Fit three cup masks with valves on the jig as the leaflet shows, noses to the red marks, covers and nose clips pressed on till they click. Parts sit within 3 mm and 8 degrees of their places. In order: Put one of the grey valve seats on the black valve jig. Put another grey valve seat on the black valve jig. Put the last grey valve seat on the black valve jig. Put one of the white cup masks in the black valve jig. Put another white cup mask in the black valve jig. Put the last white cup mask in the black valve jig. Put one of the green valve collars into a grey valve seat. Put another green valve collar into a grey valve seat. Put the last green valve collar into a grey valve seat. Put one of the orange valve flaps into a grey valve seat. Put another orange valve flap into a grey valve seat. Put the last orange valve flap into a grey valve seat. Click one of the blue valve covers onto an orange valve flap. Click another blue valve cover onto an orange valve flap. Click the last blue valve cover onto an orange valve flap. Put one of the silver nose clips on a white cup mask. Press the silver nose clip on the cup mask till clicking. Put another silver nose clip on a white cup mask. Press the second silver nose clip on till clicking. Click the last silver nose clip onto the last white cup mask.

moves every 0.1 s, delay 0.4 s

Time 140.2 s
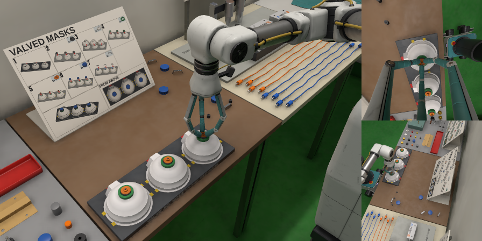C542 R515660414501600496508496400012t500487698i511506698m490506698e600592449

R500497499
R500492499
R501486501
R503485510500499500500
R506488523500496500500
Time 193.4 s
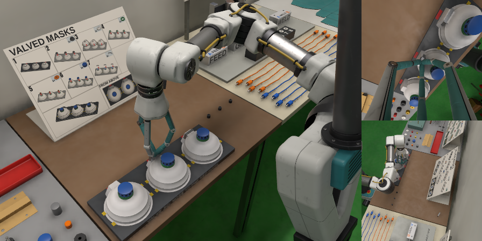C542 R482664399500600500570500429000t500493700i505503700m496503700e543603467

Rm509494496
Rt500504498i495497497m505496497
R500498499t500499499i501500499m499500499
R500496498t500495500i505503500m494503500
R500494498t500495500i505503500m494503500
R501493498
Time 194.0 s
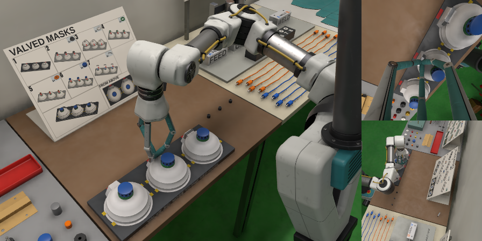C542 R482666399500600500570500429000t500493700i505503700m496503700e543604467

R501493499t500499500i502501500
R500493499
hold
hold
hold
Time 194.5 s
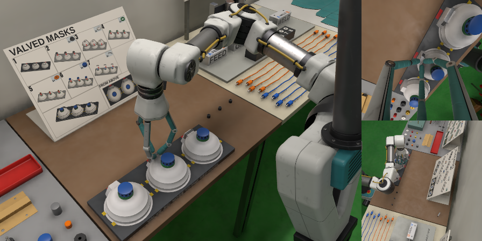C542 R482664399500600500570500429011t500488699i510506699m490506699e543603467

hold
R495501504e502499501
R491503508
R492505508
R496507504
R499507501
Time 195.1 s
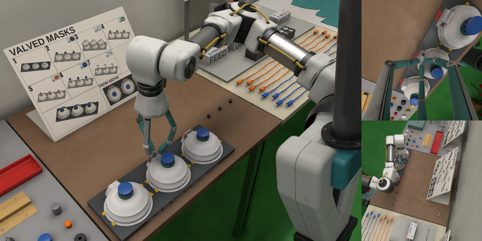C542 R482663399500600500570500429012t500488699i511506699m489506699e543603467

R500507499
R500505499
R500504498
hold
R501502497
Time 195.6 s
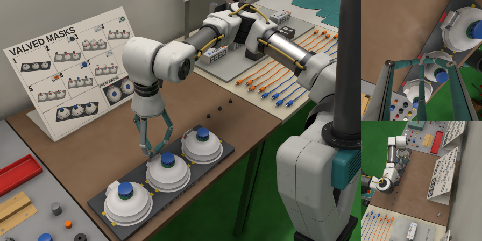C542 R480665402500600500570500429012t500488699i511506699m489506699e543603467

R502502497i500500501
R503502496
R503502496
R502501496i500502501m500503501
R502497496i500503501
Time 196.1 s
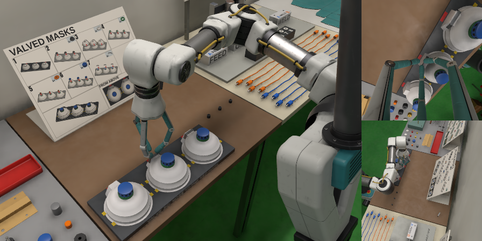C542 R480666402500600500570500429012t500488699i511506699m490506699e543604467

R501493496i501504501
R502487495i501504501m499503501
R503483494i501501500m499500500
R503486495i500499500m500499500
hold
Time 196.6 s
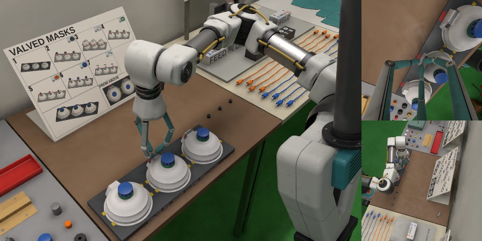C542 R481666401500600500570500429010t500488699i510504699m490505699e543604467

hold
hold
R497504503
R494508506
R494511506
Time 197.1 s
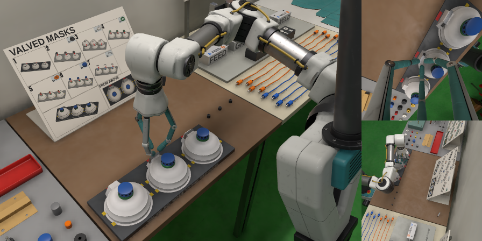C542 R482662400500600500570500429012t500488699i511507700m489507700e543601466

R496510503
R499508500
R500507499
R500505499
R500504499
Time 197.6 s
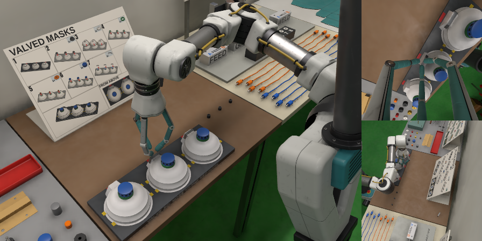C542 R480664402500600499570499429012t500488699i511506700m489507700e543603467

R501503498
R502503497
hold
R503503496
R503502496
